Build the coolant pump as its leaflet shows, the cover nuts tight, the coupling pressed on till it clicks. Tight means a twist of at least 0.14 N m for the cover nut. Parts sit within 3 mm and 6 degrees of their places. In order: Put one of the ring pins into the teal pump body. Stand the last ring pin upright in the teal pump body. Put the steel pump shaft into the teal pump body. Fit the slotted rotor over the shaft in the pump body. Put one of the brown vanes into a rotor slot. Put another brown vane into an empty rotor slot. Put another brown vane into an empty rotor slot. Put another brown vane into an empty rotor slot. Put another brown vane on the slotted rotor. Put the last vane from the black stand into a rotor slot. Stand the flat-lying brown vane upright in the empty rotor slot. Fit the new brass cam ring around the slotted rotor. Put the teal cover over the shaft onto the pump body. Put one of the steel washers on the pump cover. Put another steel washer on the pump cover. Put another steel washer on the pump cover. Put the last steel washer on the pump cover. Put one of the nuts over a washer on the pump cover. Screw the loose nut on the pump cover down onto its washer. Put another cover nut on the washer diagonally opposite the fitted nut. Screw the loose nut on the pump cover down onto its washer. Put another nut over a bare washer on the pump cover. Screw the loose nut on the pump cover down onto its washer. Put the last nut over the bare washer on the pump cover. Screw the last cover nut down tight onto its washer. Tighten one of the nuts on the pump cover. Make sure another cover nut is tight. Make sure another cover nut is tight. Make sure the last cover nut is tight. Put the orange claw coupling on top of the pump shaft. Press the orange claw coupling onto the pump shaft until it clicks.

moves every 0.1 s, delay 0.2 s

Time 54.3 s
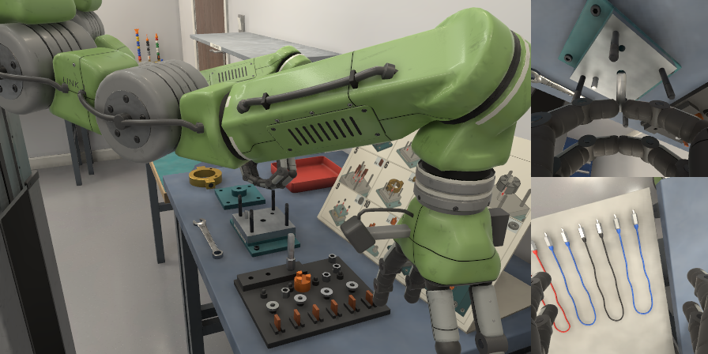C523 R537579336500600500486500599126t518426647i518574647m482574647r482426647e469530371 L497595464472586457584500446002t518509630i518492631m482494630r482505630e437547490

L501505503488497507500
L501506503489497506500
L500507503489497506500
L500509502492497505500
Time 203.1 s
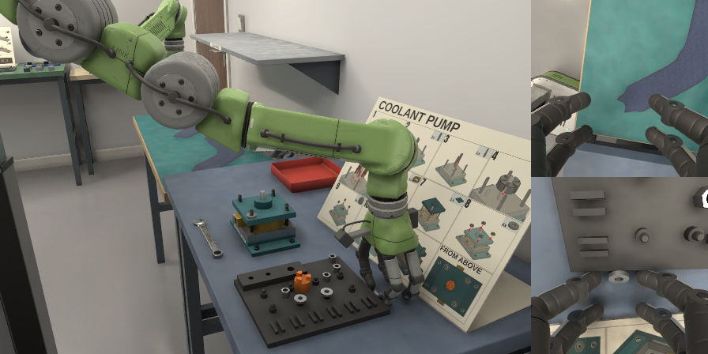C523 R550617411511599504465500594032t518476647i518524646m482524647r482476647e469533411 L431579610500600500586500551055t519535646i518464646m482465647r482535646e402537541

Rt500502500i500499501m500497500r500503500
Rt500505500i500496501m500494500r500506500
R497501499i500495500
Rt500505500i500495500m500494500r500506500
R498501498t500505500i500494500m500494500r500506500
Rt500506500m500494500r500506500
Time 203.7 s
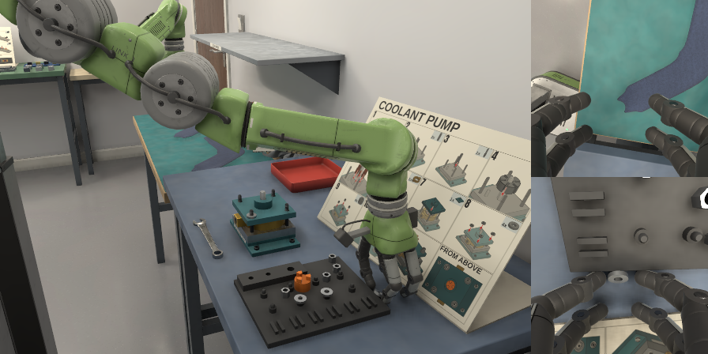C523 R550617411511599504465500594025t518481647i518522647m482518647r482481647e469533411 L431579610500600500586500551055t519535646i518464646m482465647r482535646e402537541

Rt500506500i500494500m500494500r500506500
Rt500506500i500494500m500494500r500506500
Rt500503500i500497500m500494500r500506500
Rt500501499i500499499m500494499r500506499
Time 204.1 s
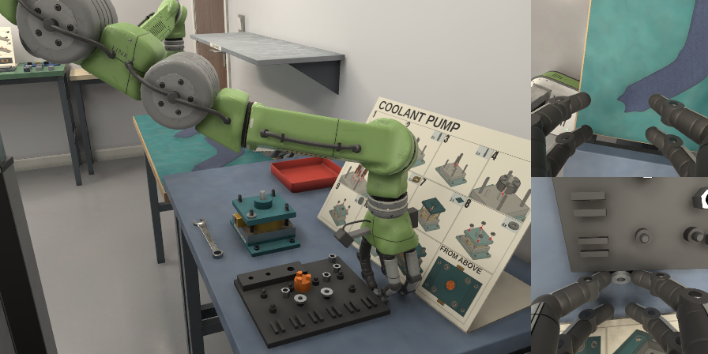C523 R550617410511599504465500594016t518486647i518518647m482512647r482488647e469533411 L431579610500600500586500551055t519535646i518464646m482465647r482535646e402537541

Rt500500499m500494500r500506500
Rt500505498i500494498m500496498r500503498
R498501499t500509497i500488496m500493496r500507496
Rt500511496i500485495m500489494r500511494
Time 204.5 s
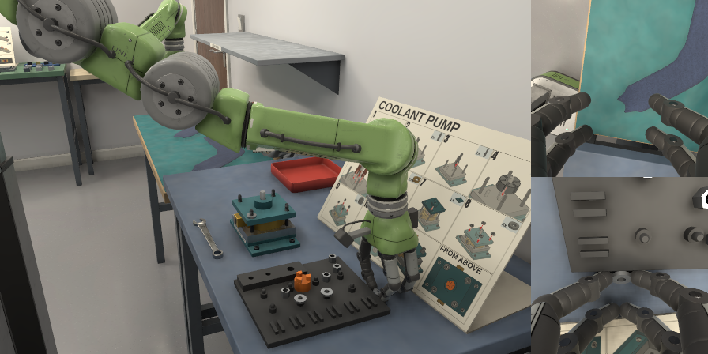C523 R550617410511599504465500594016t518486647i518519647m482507647r482493647e469533411 L431579610500600500586500551055t519535646i518464646m482465647r482535646e402537541

Ri500485495m500490495r500510495
Rt500509497
hold
hold
R499499499
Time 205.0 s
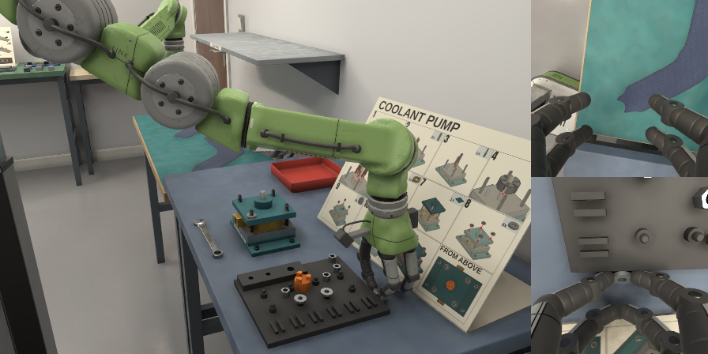C523 R550617411511599504465500594014t518488647i518518647m482505646r482494645e469533411 L431579610500600500586500551055t519535646i518464646m482465647r482535646e402537541

R499497500
R499494500t500507497i500487496m500492497r500508497
R499491499t500505498i500491498m500496498r500504498
R498490499i500492498m500497499r500503499
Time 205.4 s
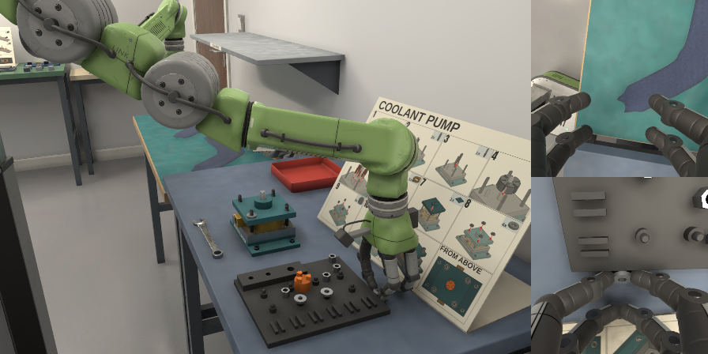C523 R550617411511599504465500594014t518488647i518518647m482505646r482494645e469533411 L431579610500600500586500551055t519535646i518464646m482465647r482535646e402537541

R498489499
R496488499
R496488499
hold
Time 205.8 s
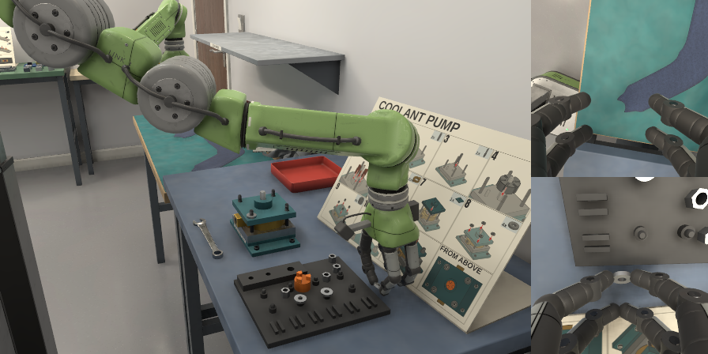C523 R550613410511599504465500594014t518488647i518518647m482506646r482493646e467535411 L431579610500600500586500551055t519535646i518464646m482465647r482535646e402537541

R498497499
hold
hold
R493489505501500498500
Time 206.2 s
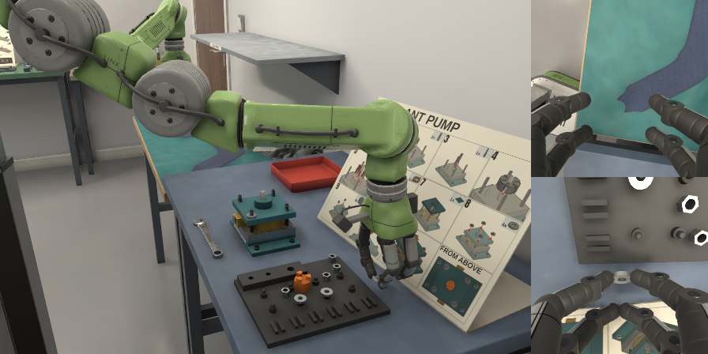C523 R549611410511599504465500594014t518488647i518518647m482506646r482493646e466536411 L431579610500600500586500551055t519535646i518464646m482465647r482535646e402537541

R484479513502501495500
R471476525503501492500i500491497m500496498r500504498
R460479534504502490500t500506498i500490497m500495498r500505498
R453481541504502490500t500507497i500488496m500494497r500507497
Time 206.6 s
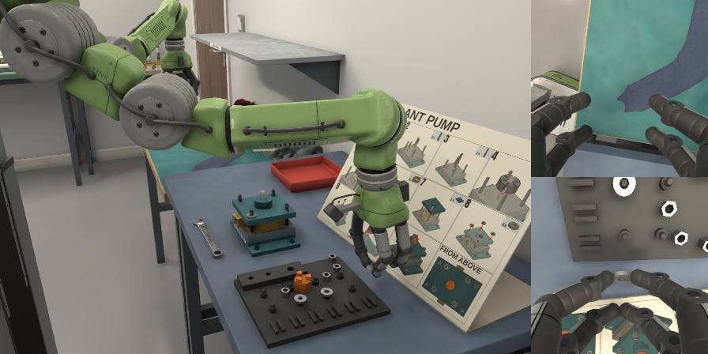C523 R544604416518598507466500594014t518488647i518518647m482506646r482493646e455544413 L431579609500600500586500551055t519535646i518464646m482465647r482535646e402537541

R450482544504502489500t500508497i500487496m500492497r500508497
R450483545504502489500t500509496i500486495m500491496r500509496
R450484545505503489500t500510496i500485495r500510496
R451483545505503489500
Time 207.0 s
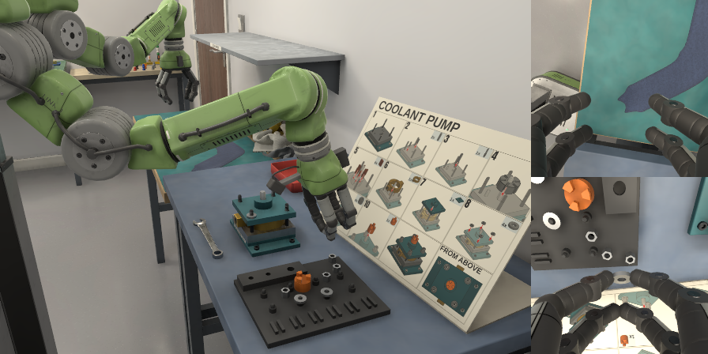C523 R525596434534594510469501595014t518488647i518517647m482506646r482494646e429556418 L431579610500600500586500551055t519535646i518464646m482465647r482535646e402537541

R450484544505502489500m500491495
R449485545504502489500
R450488545504502489500
R452495542504502489500
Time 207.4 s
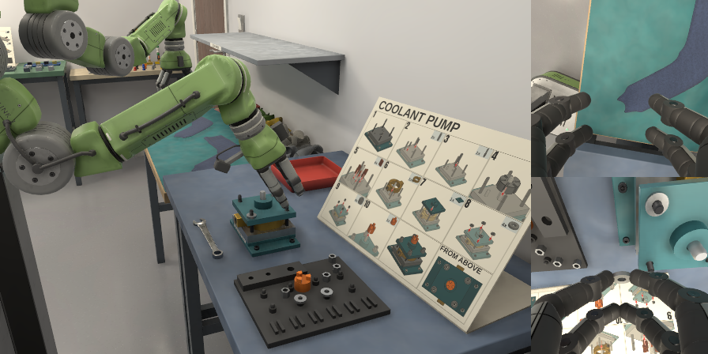C523 R505589453549586513473500596013t518488647i518517647m482506646r482494646e407560416 L431579610500600500586500551055t519535646i518464646m482465647r482535646e402537541

R458505537504501490500
R471516525504501492500
R484523513503500494500
R493517505502500497500
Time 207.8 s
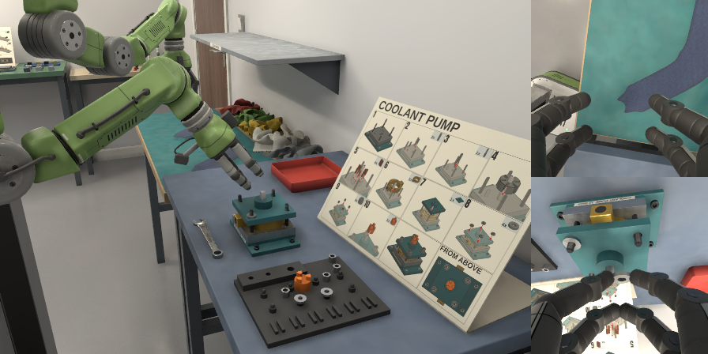C523 R489590468561578515476500597013t518488647i518517647m482506645r482494646e396561408 L431579610500600500586500551055t519535646i518464646m482465647r482535646e402537541

hold
Rt500508497i500487496m500492497r500507497
Rt500506498i500491497m500496498r500504498
R499500499t500505498i500492497m500497499r500502499
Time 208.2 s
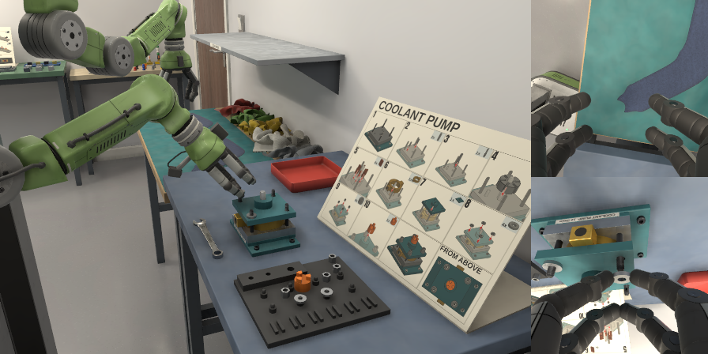C523 R488595469563576516476499597014t518488647i518517647m482506646r482494646e394561406 L431579610500600500586500551055t519535646i518464646m482465647r482535646e402537541

R499502498501500499500
R499503498
R499503498501500499500
R499503499
R499504499
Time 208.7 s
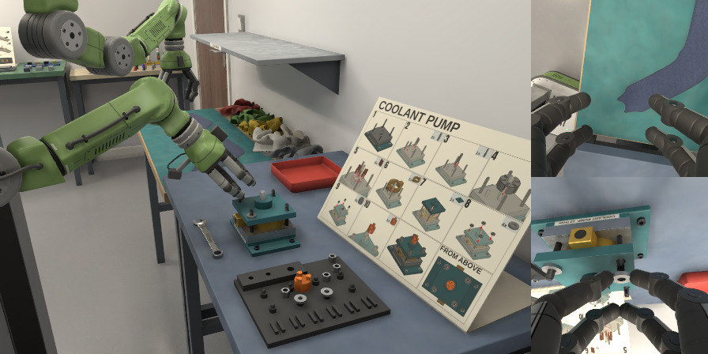C523 R487596469564575517476499597014t518487647i518518647m482506646r482493646e393561405 L431579610500600500586500551055t519535646i518464646m482465647r482535646e402537541

R499505499
R499504499
R500503499
R500502499
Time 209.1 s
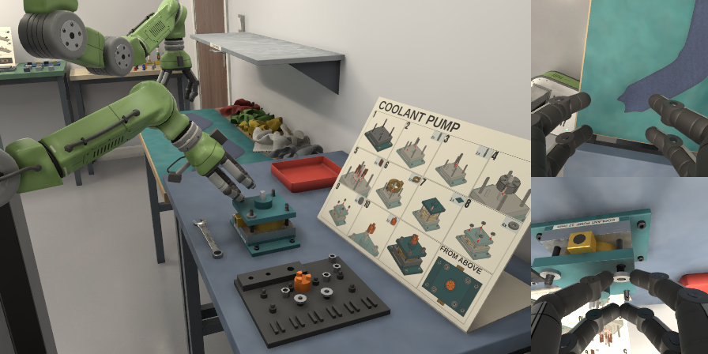C523 R487597469564575517476498597014t518487647i518517647m482506646r482493646e393561404 L431579610500600500586500551055t519535646i518464646m482465647r482535646e402537541

hold
Rt500506498m500495498r500505498
Rt501507497i500491497
Rt500505498i500493498m500496498r500504498
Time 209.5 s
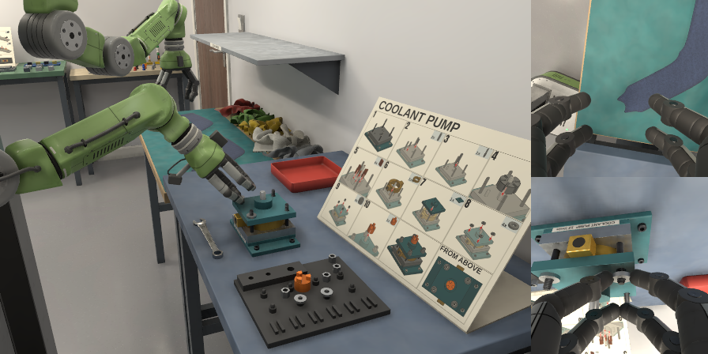C523 R487598469564575517476498597014t518487647i518517647m482506646r482493646e393561404 L431579610500600500586500551055t519535646i518464646m482465647r482535646e402537541

R500501499t500502499i500498499m500499499r500501499
Rt500499500i500501500m500501500r500499500
Rt500498500i500501500m500502500r500498500
Rt500497500i500502500m500502500r500498500
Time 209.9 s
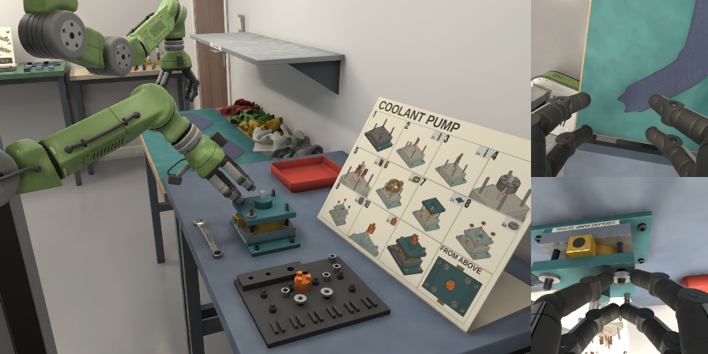C523 R487598469564575517476498597015t518487647i518519647m482507646r482493646e393561404 L431579610500600500586500551055t519535646i518464646m482465647r482535646e402537541

Rt500497500i500502500m500503500r500497500
R499499499t500493500i500505499m500508500r500492500
R500488498500501500500t501487501i500510500m500515501r500485501
R502477495500503501500t501486500i500508500
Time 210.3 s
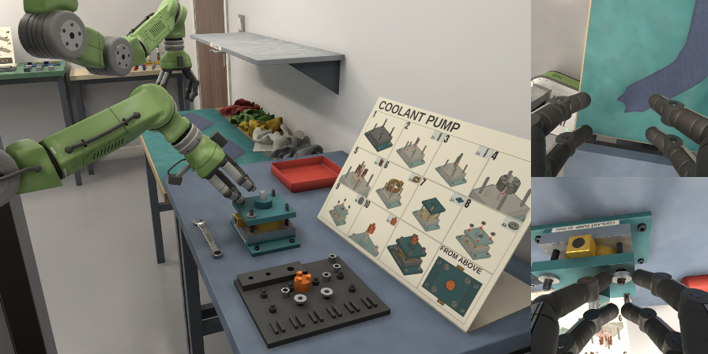C523 R487598469564575517476498597021t518484646i518521647m482510646r482489646e393561404 L431579610500600500586500551055t519535646i518464646m482465647r482535646e402537541

R510474483499508504500t501494500i500504500m500510501
R519479468498514507500t500500499i500499500r500496500
R528490455499518510500t500503500i500496500m500502500r500498500
R533500448499520511500i500497500
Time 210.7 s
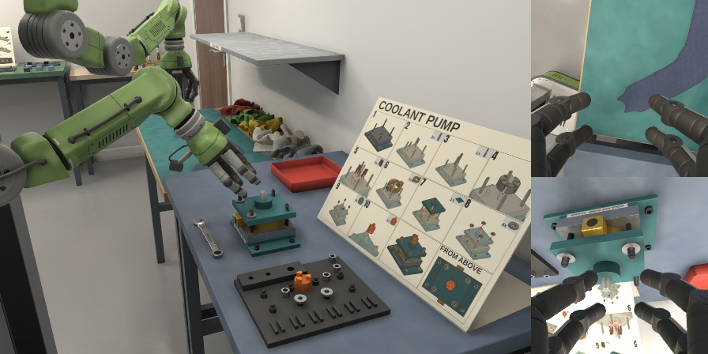C523 R491589463561578509486499599039t519473647i518528647m482524647r482477647e396561409 L431579610500600500586500551055t519535646i518464646m482465647r482535646e402537541

R535507444499521512500
R535509443500522511500
R535509443501522511500
R534510442502522511500
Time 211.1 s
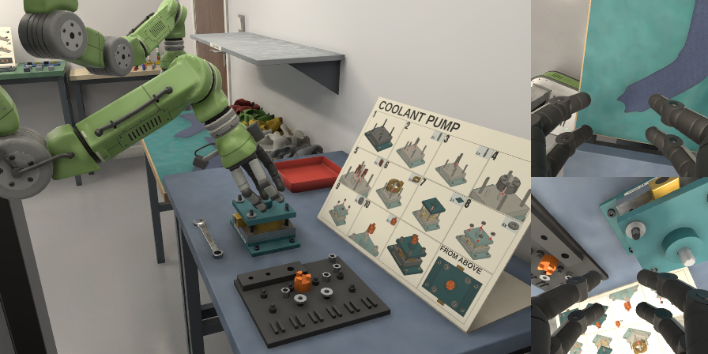C523 R505592440548587494515498599034t519475647i518525647m482524647r482476647e407561416 L431579610500600500586500551055t519535646i518464646m482465647r482535646e402537541

R534511443503521511500
R533515444503521511500
R531520448504520510500
R527526455504519508500
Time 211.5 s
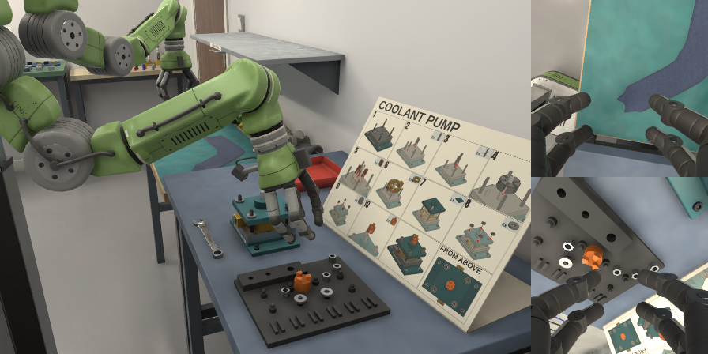C523 R519597417530594486544499590034t519475647i518525647m482524647r482476647e426558417 L431579610500600500586500551055t519535646i518464646m482465647r482535646e402537541

R518529468504516506500
R509528482503511504500
R502518492502506502500
R500507498
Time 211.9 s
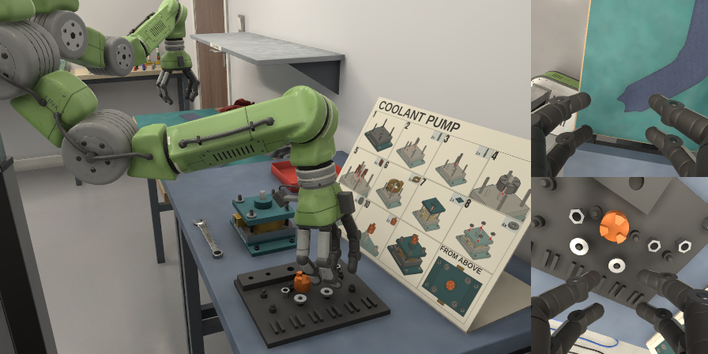C523 R527609404517598487563500578034t519475647i518525647m482524647r482476647e439554414 L431579609500600500586500551055t519535646i518464646m482465647r482535646e402537541

hold
hold
R499504500
R500508500
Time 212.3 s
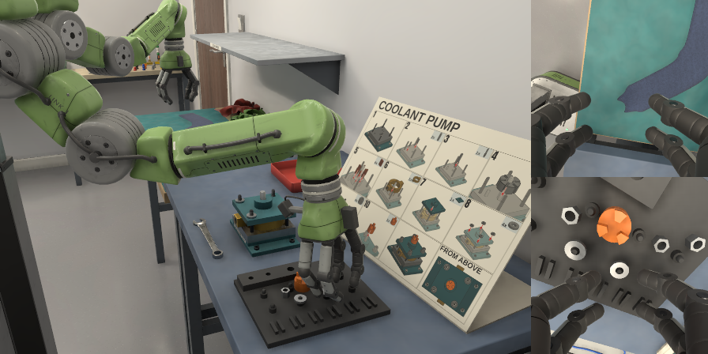C523 R527610403516598487564499577034t519475647i518525647m482524647r482476647e440554414 L431579610500600500586500551055t519535646i518464646m482465647r482535646e402537541

R500509499
R499506499
R498504499
hold
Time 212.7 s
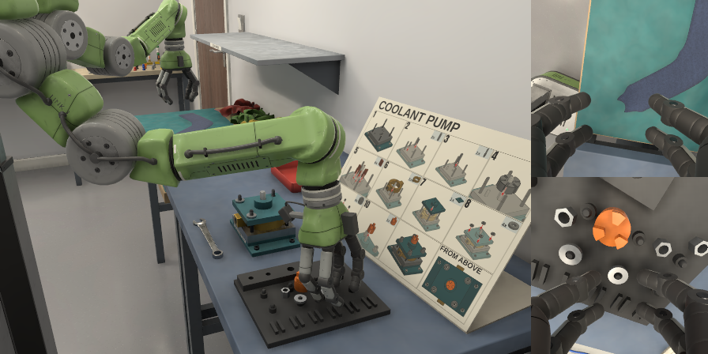C523 R527614403516598487564500577034t519475647i518525647m482524647r482476647e439555414 L431579610500600500586500551055t519535646i518464646m482465647r482535646e402537541

hold
hold
R500499500500499500500t500506500i500494500m500494500r500506500
Rt500511500i500488500m500489500r500511500
Rt500503499i500495499m500495499r500505499
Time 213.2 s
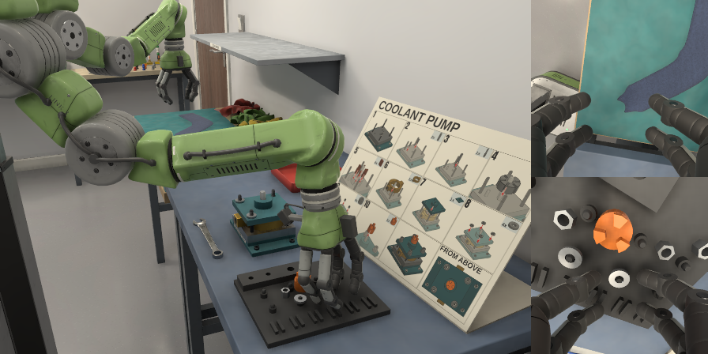C523 R527614403516598487564499577034t519475647i518525647m482524647r482476647e439555414 L431579610500600500586500551055t519535646i518464646m482465647r482535646e402537541

R499500499500501500500t500508497i500488496m500488496r500512496
Rt500504500i500496500m500496500r500503500
Rt500504500i500495499m500495499r500505499
R499499499t500508498i500488496m500492497r500508497
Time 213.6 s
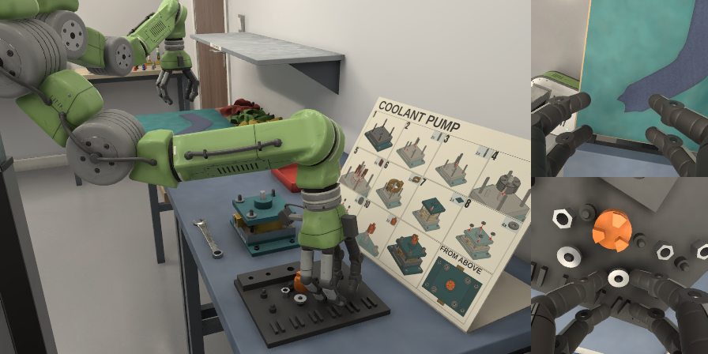C523 R527614403516598487564500577016t519483645i518515645m482514645r482486645e440555414 L431579610500600500586500551055t519535646i518464646m482465647r482535646e402537541

Rt500512494i500480491m500484492r500516492
R499497499t500512494
R499494499t500514495i500480492m500489496r500511496
R499490499t500514495
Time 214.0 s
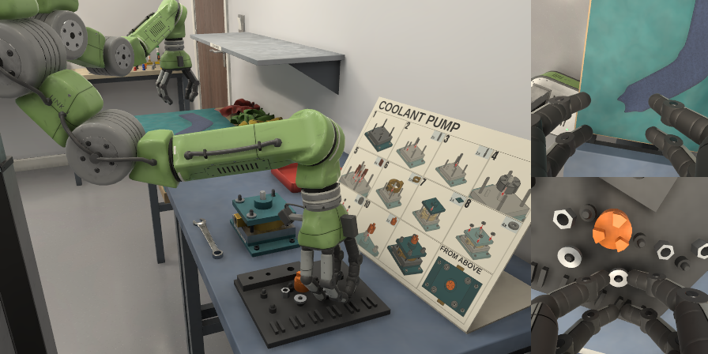C523 R527614403516598487564500577013t519485646i518514646m482506642r482494642e440555414 L431579610500600500586500551055t519535646i518464646m482465647r482535646e402537541

R499489499
R499492499
Rt500513495i500482492m500491496r500509496
Rt500511495i500483493m500493496r500507496
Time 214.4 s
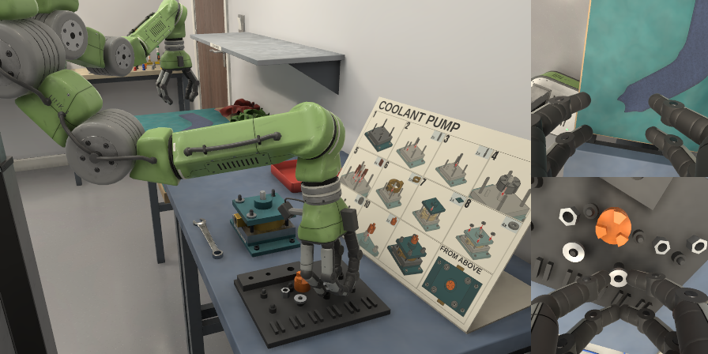C523 R527610403516598487564500577013t519485646i518514646m482506643r482494643e440554414 L431579610500600500586500551055t519535646i518464646m482465647r482535646e402537541

Rt500511496i500484494m500494497r500506497
R499498501t500510496i500486494m500495498r500505498
R497492509500497500500
R494485520500492500500
R490484534499488500500
